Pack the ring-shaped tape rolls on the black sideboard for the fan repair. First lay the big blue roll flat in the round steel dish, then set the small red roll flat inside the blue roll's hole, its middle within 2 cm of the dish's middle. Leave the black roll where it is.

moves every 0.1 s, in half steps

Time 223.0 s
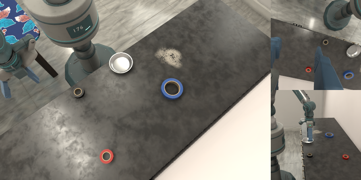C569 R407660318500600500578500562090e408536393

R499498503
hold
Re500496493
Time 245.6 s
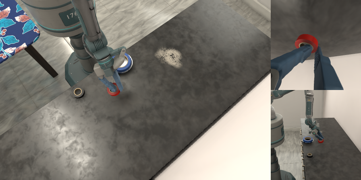C569 R485702327533580450594475522012e459556365

R507498606503498489500
R507498606503498489500
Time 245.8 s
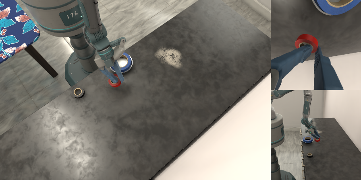C569 R486702339536579451593471523012e463556368

R507500606504496488500
R507500606504494488500
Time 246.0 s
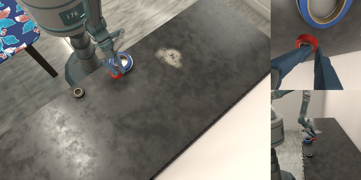C569 R487702347539578452592468523012e468558371

R507502602504494488500
R506502588504494491500
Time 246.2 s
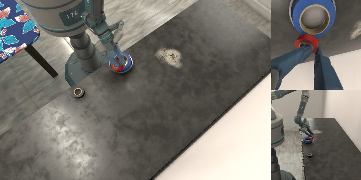C569 R488703361544577454590463525012e473560374

R504502571505494492500
R502502548
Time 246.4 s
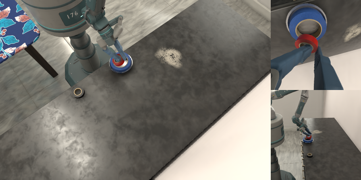C569 R489703368547576456588461526012e478563377

R501500528502498496500
R500498514
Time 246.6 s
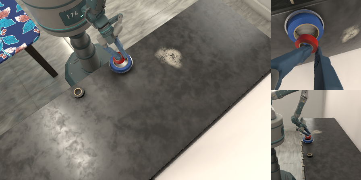C569 R489703370548576457588460526012e480564379

R498498508
hold
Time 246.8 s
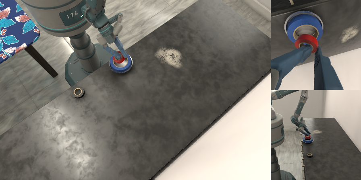C569 R489703370548576457588460527012e480564379

R499498503
hold
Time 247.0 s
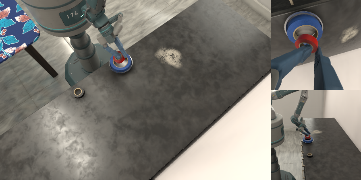C569 R489703371548576457588460527012e480564379

R498498501
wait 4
R497498499
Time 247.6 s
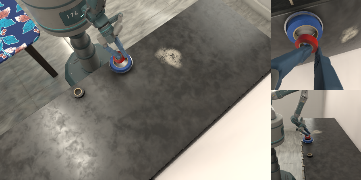C569 R489703371548576457588460527012e480564379

hold
R497498499
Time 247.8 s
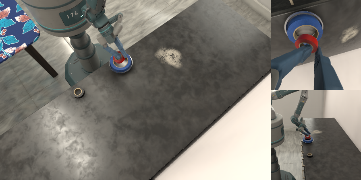C569 R489703370548576457588460527012e480564379

hold
hold
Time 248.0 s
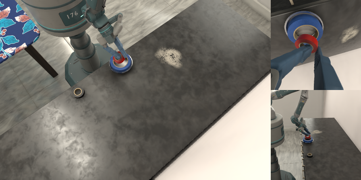C569 R489703370548576457588460527012e480564379

R497514502
R497528502
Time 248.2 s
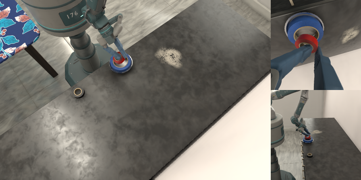C569 R489706370548576457588460526012e480566379

R498536501
R498536501
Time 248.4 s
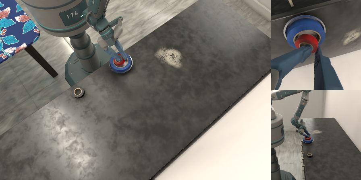C569 R489710370548576457588460527012e481571377

R498534504
R498528501
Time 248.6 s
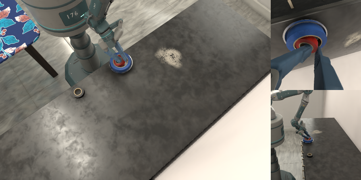C569 R489714371548576457588460527012e483575377

R498522501
R498518501
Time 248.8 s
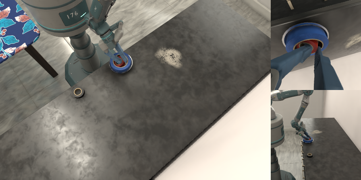C569 R489716371548576457588460527012e483578376

R498510501
hold
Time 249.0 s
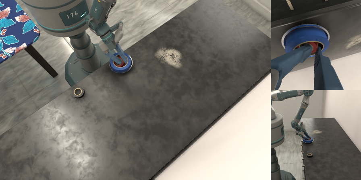C569 R489717370548576457588460527012e483580376

hold
R498500501499500498514
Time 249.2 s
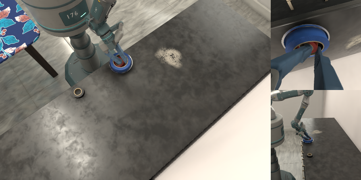C569 R489717371548576457588460527012e483580376

R498500501499500498507
hold
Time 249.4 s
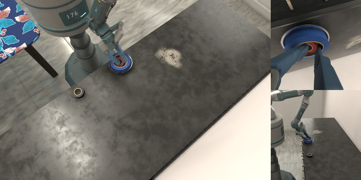C569 R489717371548576456587460527024e484581376

hold
hold
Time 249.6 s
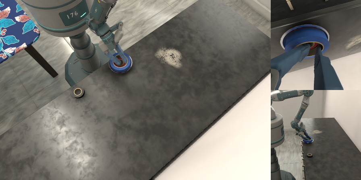C569 R489717371549576456587459527020e484581376

hold
R498494501
R496478500
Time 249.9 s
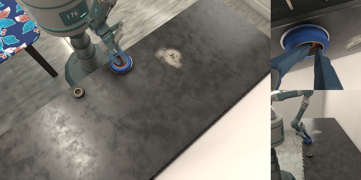C569 R489717371549576456587459527020e483581376

R493458500501500502509
R493444500501496506500
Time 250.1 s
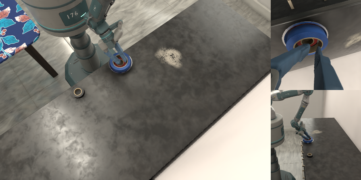C569 R488713370548576457588460527020e482576376

R496438500502492511523
R497436502502486518500
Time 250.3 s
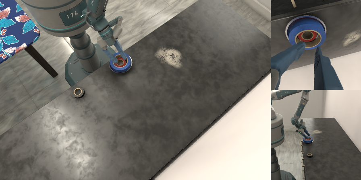C569 R488707370546578458588463529042e480567378

R498436504502482522516
R500438504503480524500
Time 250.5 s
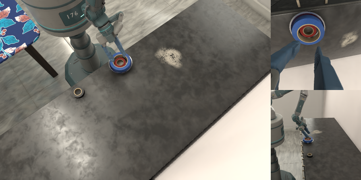C569 R488700371543582462589470534056e476555381

R500442504505480523509
R499450503506484520500
